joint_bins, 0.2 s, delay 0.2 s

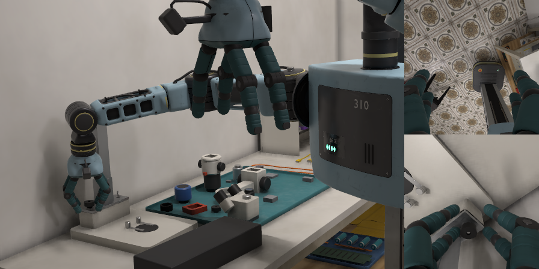R joints 81 80 -88 73 83 -84 8, 434 -599 86, -3 -13 -99, 97 -25 1, 32, tips 18 -24 131, 19 24 131, -19 24 131, -19 -25 131. L joints 132 34 -103 65 -62 115 -56, 495 237 430, 0 0 -100, 0 -100 0, 112, tips 19 66 131, 19 -66 131, -19 -66 131, -19 66 131. Torso joints 625. Base. Camera 887 901 567, -45 -87 -20, -88 47 -5

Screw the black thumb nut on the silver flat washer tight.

127 128 128 128 127 127 135 42 128 129 128 128 128 128 128 128 128 128 124 127 128 128 128 128 128 128 128 255 128 128 128 128 128 128 128 128 128 128 128 128 128 128 128 128
